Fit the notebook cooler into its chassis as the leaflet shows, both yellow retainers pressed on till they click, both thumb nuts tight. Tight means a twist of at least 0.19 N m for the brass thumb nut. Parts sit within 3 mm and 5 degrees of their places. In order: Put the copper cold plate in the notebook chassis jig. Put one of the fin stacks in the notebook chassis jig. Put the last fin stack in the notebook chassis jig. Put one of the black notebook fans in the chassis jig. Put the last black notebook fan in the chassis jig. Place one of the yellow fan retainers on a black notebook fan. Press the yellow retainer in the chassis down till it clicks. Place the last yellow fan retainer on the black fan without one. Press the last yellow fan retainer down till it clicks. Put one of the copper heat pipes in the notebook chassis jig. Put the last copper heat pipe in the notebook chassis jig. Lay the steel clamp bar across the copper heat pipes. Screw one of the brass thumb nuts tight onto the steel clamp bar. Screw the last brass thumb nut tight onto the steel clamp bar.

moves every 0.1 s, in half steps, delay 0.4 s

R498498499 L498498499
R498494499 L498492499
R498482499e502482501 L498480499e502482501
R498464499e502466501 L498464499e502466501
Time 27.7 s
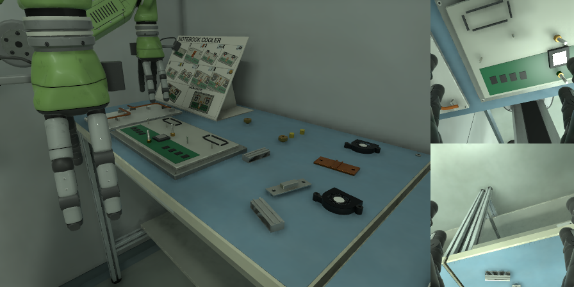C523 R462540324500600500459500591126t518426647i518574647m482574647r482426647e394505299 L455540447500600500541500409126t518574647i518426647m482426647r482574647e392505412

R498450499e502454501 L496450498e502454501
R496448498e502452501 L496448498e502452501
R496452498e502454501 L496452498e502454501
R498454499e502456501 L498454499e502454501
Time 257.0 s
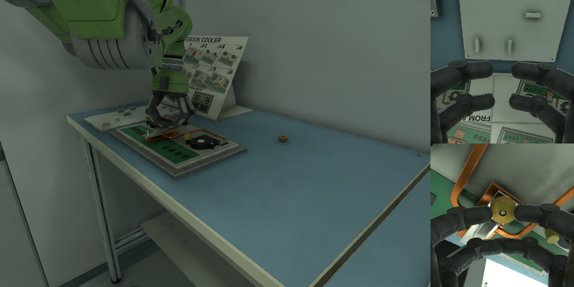C523 R468559424490599486596506471018t518484630i518519630m482505629r482495629e465501356 L453543508500600500433500575015t518515630i518484631m482485630r482515630e414505445

R496502514491620492500
R499502513491620492500
R503504512492620492500
R507504509492620494500
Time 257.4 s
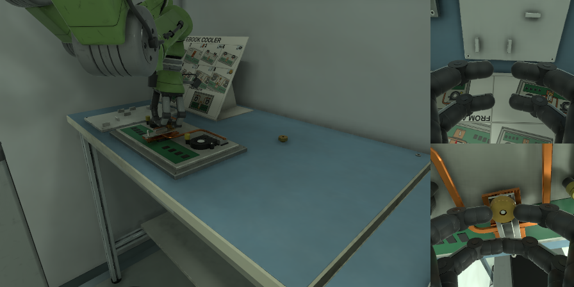C523 R465559426485598490541497409018t518484630i518518631m482505629r482495629e465503356 L453543508500600500433500574015t518515630i518484631m482485630r482515630e414505446

R509504508490620493500
R513504506490620493500
R514504502490620493500i500475483
R514504497490620493500
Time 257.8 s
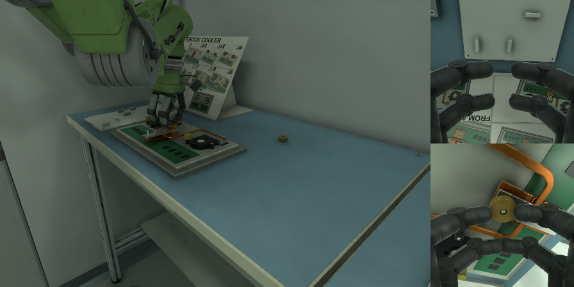C523 R466559431486599498456492411018t518484630i518518631m482505629r482495629e465507356 L453543508500600500433500574015t518515630i518484631m482485630r482515630e414505445

R515504496490620493500
R515504491490620493500
R514504489491620492500
R511504485491620492500
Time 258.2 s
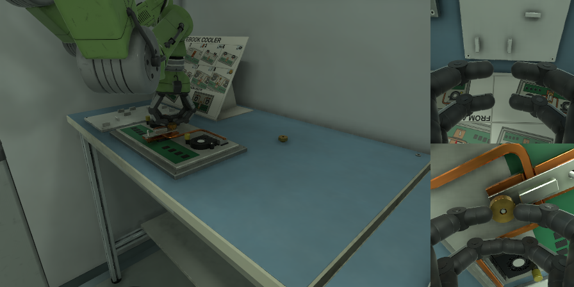C523 R469560433491600502403491479018t518484630i518518631m482505629r482495629e465509356 L453543508500600500433500575015t518515630i518484631m482485630r482515630e414505445

R508504482491620492500
R504502480490618493500
R502502479490618493500
R499502478491620492500
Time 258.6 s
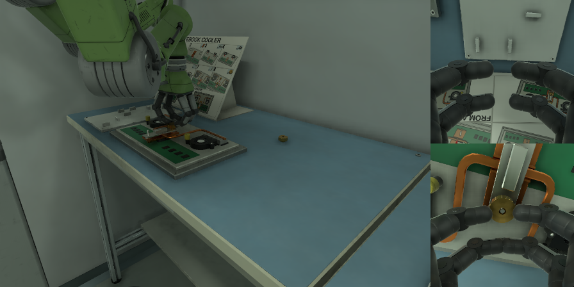C523 R473560432498600500422498562018t518484631i518518631m482505629r482495629e465511356 L453543507500600500433500575015t518515630i518484631m482485630r482515630e414505445

R494502478491616492500
R493502482492596494500
R493502486493570495500t501513492i500481490m500483489r500516489
R495502491495536496500t500505498i500493498m500494497r500506497
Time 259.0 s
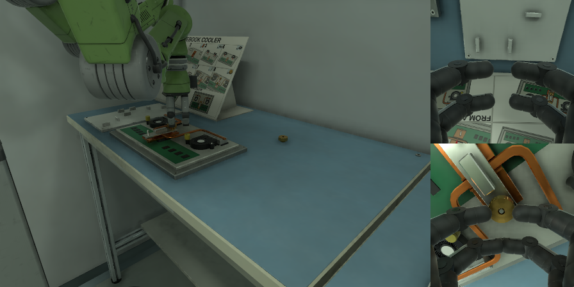C523 R474560428500600494498506600018t518483631i518517630m482505629r482495629e465512357 L454543508500600500433500575015t518515630i518484631m482485630r482515630e414505445

R495504496498512499500t500499500i500500501m500500501r500500501
Ri500501500m500501500r500499500
R497504497t500498500i500502500m500501499r500499499
Rt500497500i500503500m500502499r500498499
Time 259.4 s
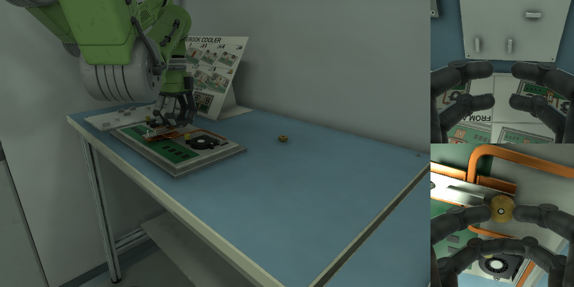C523 R474560425499599490557509581018t519483631i518517630m482505629r482495629e465513357 L453543507500600500433500575015t518515630i518484631m482485630r482515630e414505445

Rt500494500i500506500m500507499r500493499
Rt500489501i500512500m500516500r500484500
Rt500489500i500509500m500515501r500485501
Ri500504500
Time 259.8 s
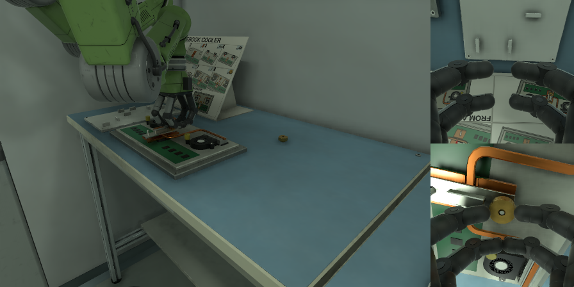C523 R473560425499599489560510580021t518482631i518519630m482507630r482493630e465513357 L453543507500600500433500575015t518515630i518484631m482485630r482515630e414505445

Ri500498501
Rt500498501i500496501
Rt500501500i500496500
Rt500503500i500497500
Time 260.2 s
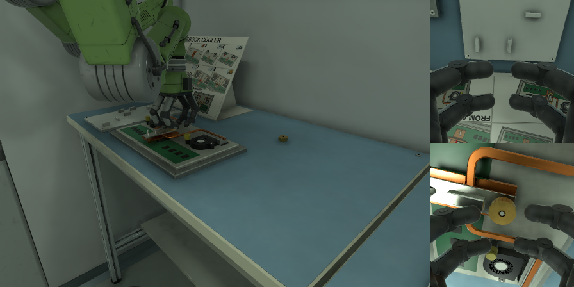C523 R473560425499599489559510580041t518472631i518529630m482521630r482479630e465513357 L453543508500600500433500574015t518515630i518484631m482485630r482515630e414505445

Rt500505500
Rt500505500
R501498498500496500500t500504500
R502498501502478501500
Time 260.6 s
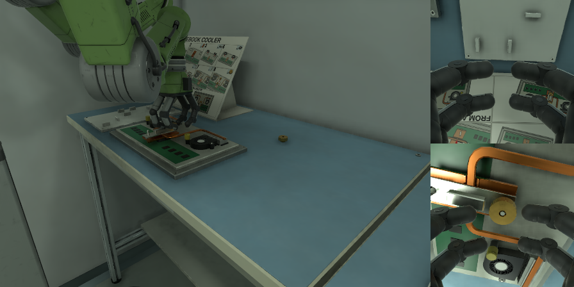C523 R473560425499599489559510580039t518470631i518525631m482523630r482476630e465513357 L453543508500600500433500575015t518515630i518484631m482485630r482515630e414505445

R503498503504456502500
R503498508507430505500
R502500510508408508500
R502500512508400506500
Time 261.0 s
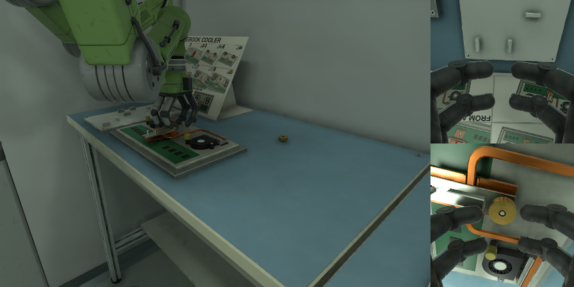C523 R473560425499599489556510582033t518475631i518524631m482523630r482476630e465513357 L453543508500600500433500575015t518515630i518484631m482485630r482515630e414505445

R499500513508398506500
R494500513508398506500
R493500512508398506500
R490500509508398506500
